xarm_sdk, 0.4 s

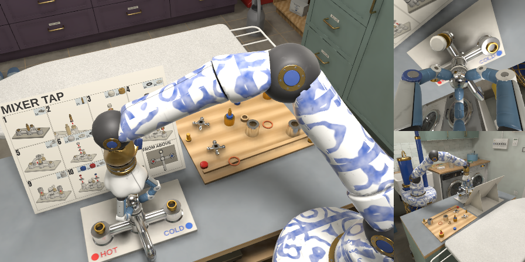R 365 429 114, 0 1 -100, -87 -48 0, 29, tips 0 -24 132, 20 10 132, -19 11 132. Base. Camera -121 432 853, 64 -22 -73, -35 -94 -3
arm.set_servo_cartesian([365.5, 428.8, 113.9, -180.0, 0.3, -61.0])
arm.set_gripper_position(176)
arm.move_thumb(0.0, -23.9, 131.8)
arm.move_index(19.6, 10.3, 131.6)
arm.move_middle(-19.3, 10.6, 131.6)
base.move(0.0, 0.0, 0.0)

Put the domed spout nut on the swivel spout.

arm.set_servo_cartesian([365.4, 428.9, 110.6, -180.0, 0.4, -61.0])
arm.set_gripper_position(88)
arm.move_thumb(0.0, -11.8, 124.8)
arm.move_index(2.8, 1.2, 120.3)
arm.move_middle(-4.0, -1.1, 120.4)
